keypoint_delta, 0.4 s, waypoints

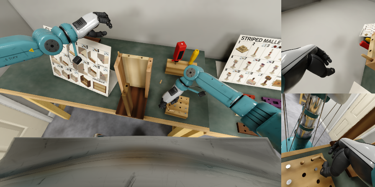R 148 622 255, 4 99 -9, -92 0 -39, 19, tips 16 23 106, 17 70 107, 6 43 73. L -144 327 480, 42 65 64, -62 71 -33, 21, tips 15 -29 124, 21 -65 126, 4 -65 126. Base. Head 0 62. Camera 1476, 0 88 47, 100 0 0

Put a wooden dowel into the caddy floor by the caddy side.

R500510500492501497506501503t501505500i500494500m499500501 L500500500497503499503497502t500500500i500500500m500500500 B500500500
